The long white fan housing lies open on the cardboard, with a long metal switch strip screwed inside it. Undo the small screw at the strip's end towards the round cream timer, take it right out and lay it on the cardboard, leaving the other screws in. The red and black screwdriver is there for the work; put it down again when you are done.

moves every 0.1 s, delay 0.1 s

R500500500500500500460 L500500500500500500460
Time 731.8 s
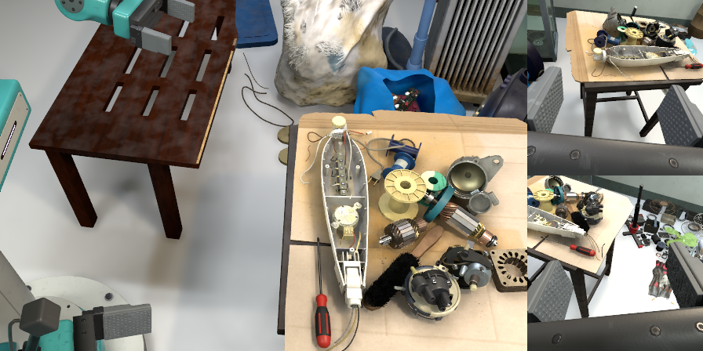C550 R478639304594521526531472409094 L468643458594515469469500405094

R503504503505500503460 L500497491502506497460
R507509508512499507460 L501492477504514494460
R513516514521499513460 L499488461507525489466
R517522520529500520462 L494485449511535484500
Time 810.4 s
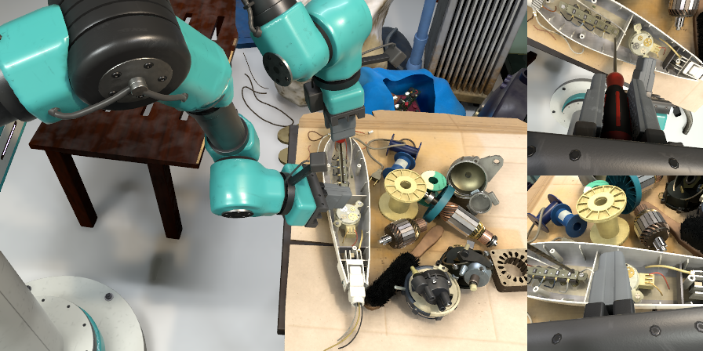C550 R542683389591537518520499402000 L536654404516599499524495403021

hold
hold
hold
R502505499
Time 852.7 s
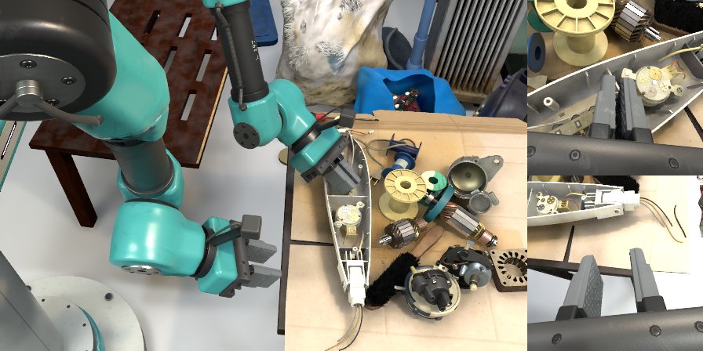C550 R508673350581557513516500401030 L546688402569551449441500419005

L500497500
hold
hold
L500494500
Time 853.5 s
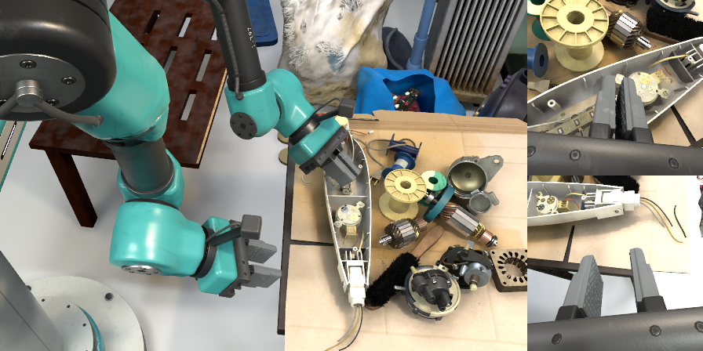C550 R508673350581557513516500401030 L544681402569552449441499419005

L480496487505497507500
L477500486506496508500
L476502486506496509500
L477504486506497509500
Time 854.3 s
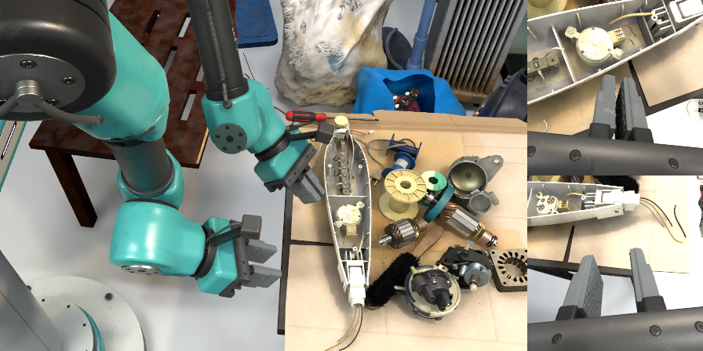C550 R508673350581557513516500401030 L527683391560572464449500414005

L499526499501500501500
L501523500
L501515500
L501508500
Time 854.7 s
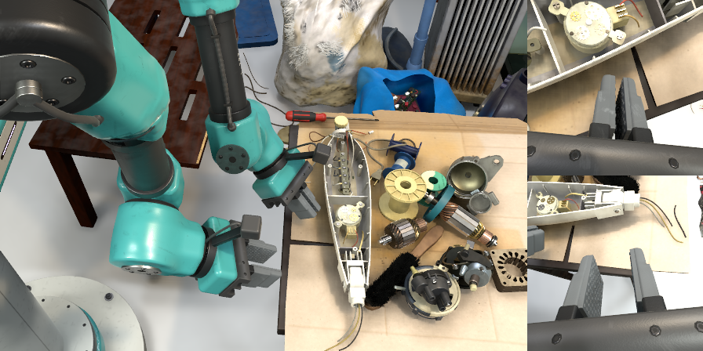C550 R508673350581557513516500401030 L527694390559573465449500414005

hold
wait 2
L500501500
L500502500
L500503500
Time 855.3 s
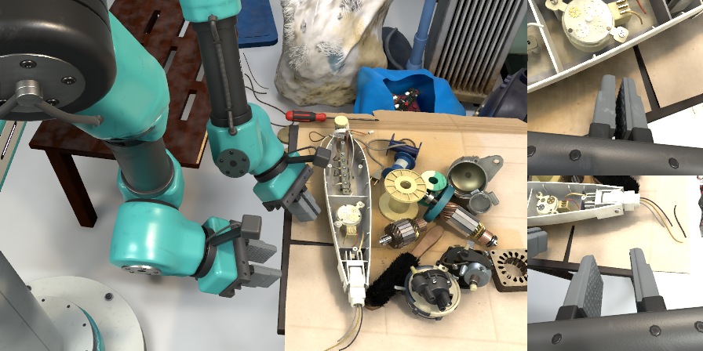C550 R508673350581557513516500401030 L527695390559573465449500414005

L500503500
L500503500
L500503500
L500503500
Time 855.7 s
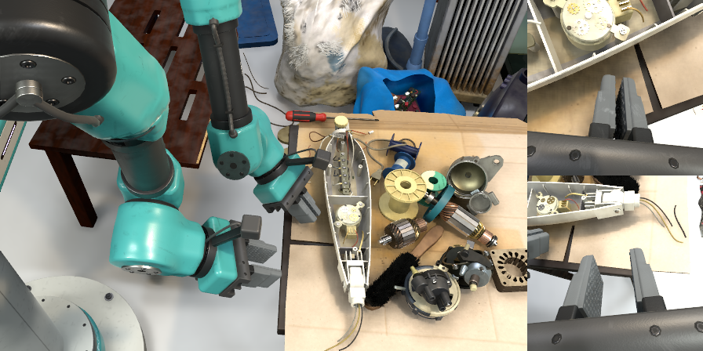C550 R508673350581557513516500401030 L527696390559573465449500414005

L500500500
hold
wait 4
L500500500500500500514
L500500500500500500509
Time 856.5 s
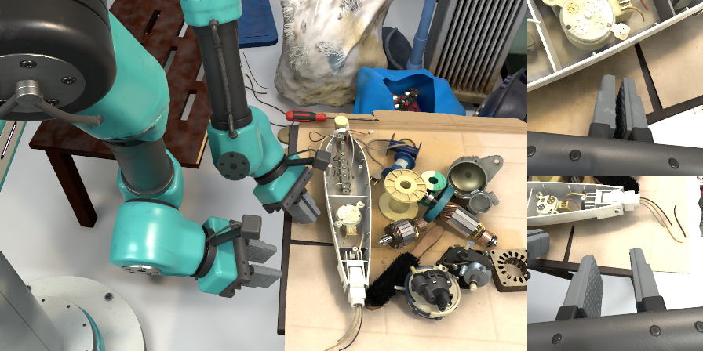C550 R508673350581557513516500401030 L527696390559573465449500414005

hold
hold
hold
L500498500
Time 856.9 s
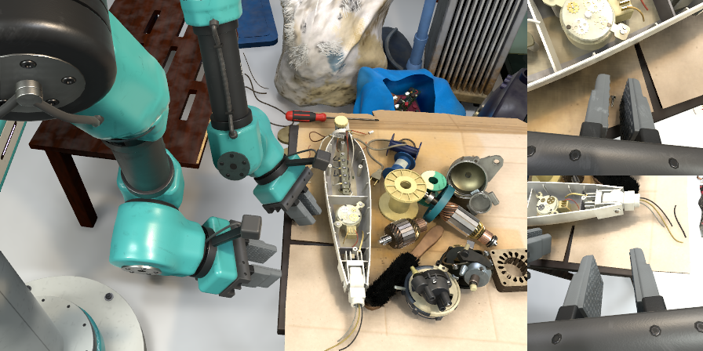C550 R508673350581557513516500401030 L527696390559573465449500414014

L499495500
L497488500
L496480500500500500526
L490473505500500501500
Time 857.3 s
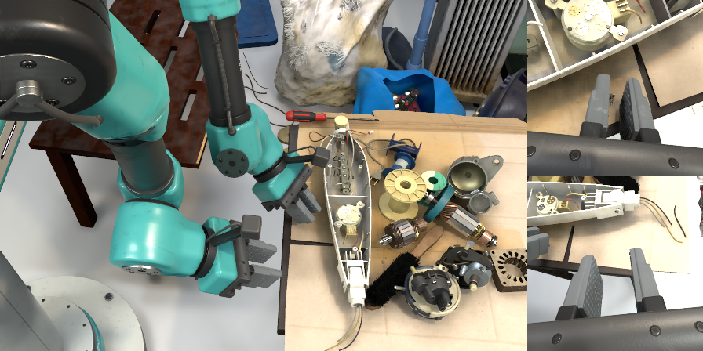C550 R508673350581557513516500401030 L526694390559573465449500414014

L481470512500499502500
L473473521500499504500
L466481529501499505500
L461486533501498506500
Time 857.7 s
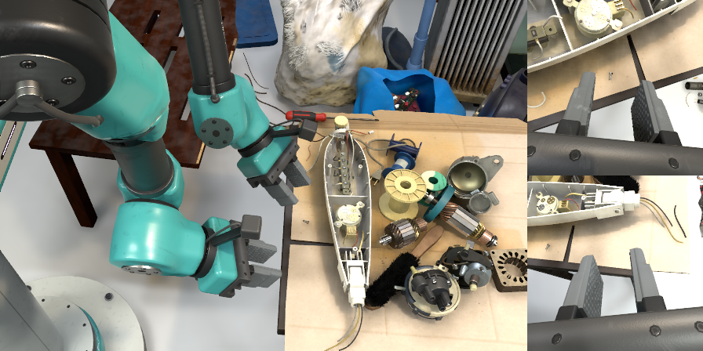C550 R508673350581557513516500401030 L518682395557575466450498413040

L458487532501498507500
L462489528501499506500
L470491521500499504500
L482495512500499503500
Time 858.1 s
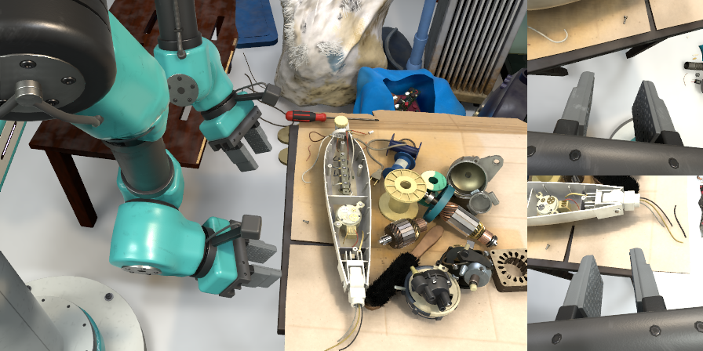C550 R508673350581557513516500401030 L501676409551580468453495412040

hold
hold
L500500500
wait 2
L500501500
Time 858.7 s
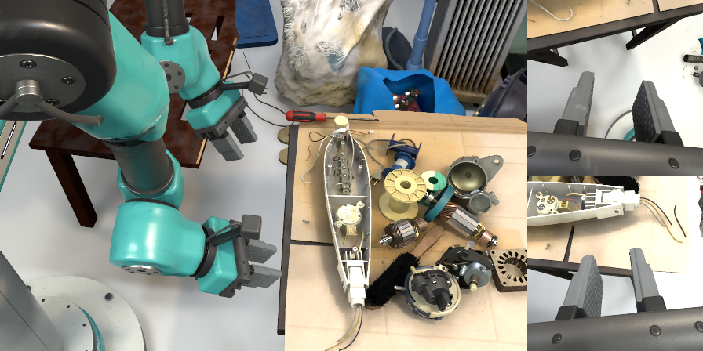C550 R508673350581557513516500401030 L496674412549581469453494412040

hold
L500500500
hold
hold
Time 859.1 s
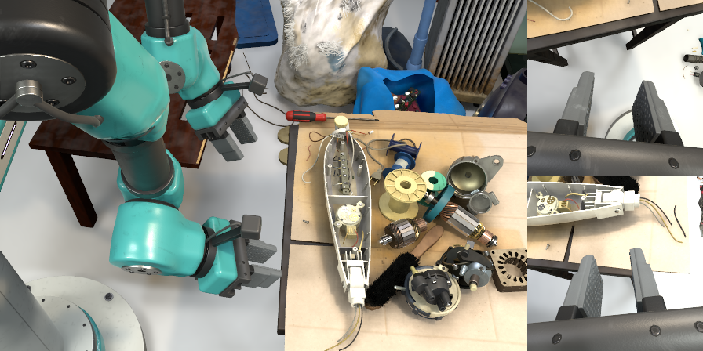C550 R508673350581557513516500401030 L496674412549581469453494412040

hold
hold
hold
hold
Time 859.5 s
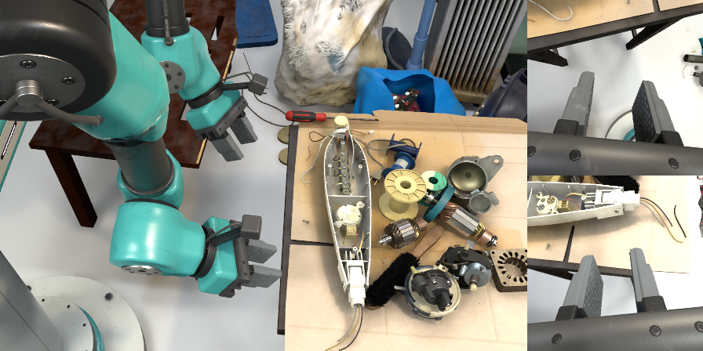C550 R508673350581557513516500401030 L496674412549581469453494412040

hold
hold
hold
hold
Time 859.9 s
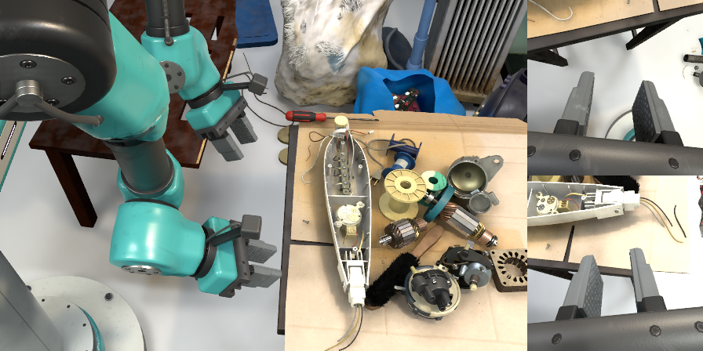C550 R508673350581557513516500401030 L496674412549581469453494412040

done
